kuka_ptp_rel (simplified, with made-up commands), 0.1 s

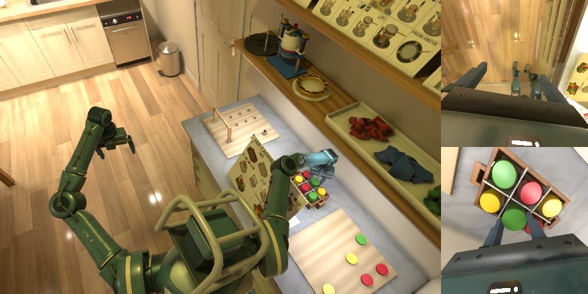R joints 94 25 115 59 72 69 131, 394 -649 90, 0 0 -100, 50 86 0, 48. L joints 114 35 -85 65 100 -115 33, 530 262 418, 0 0 -100, 0 -100 0, 110. Torso joints 473. Base. Camera -180 13 1274, 60 -15 -79, -23 -97 1

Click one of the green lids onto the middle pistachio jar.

R: PTP_REL {A1 -0.45, A2 0.18, A3 0.27, A4 -0.36, A5 0.17, A6 -0.19, A7 0.10}
R: GRIP(38.2)
